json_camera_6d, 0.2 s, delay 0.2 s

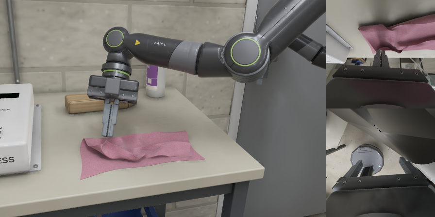R 398 -121 1329, -6 93 37, 44 -31 84, 110. L -124 52 745, -11 98 -18, 99 12 5, 2. Camera 1207, 6 -93 -37
{"right": {"position": [0.398, -0.121, 1.329], "rotation": [-0.894, -0.210, 0.396, 0.445, -0.306, 0.842], "gripper": 0.110}, "left": {"position": [-0.124, 0.052, 0.745], "rotation": [-0.074, 0.172, 0.982, 0.991, 0.124, 0.053], "gripper": 0.002}}

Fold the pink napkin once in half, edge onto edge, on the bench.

{"right": {"position": [0.398, -0.121, 1.330], "rotation": [-0.894, -0.211, 0.396, 0.445, -0.305, 0.842], "gripper": 0.110}, "left": {"position": [-0.128, 0.049, 0.721], "rotation": [-0.048, -0.098, 0.994, 0.979, 0.192, 0.066], "gripper": 0.001}}
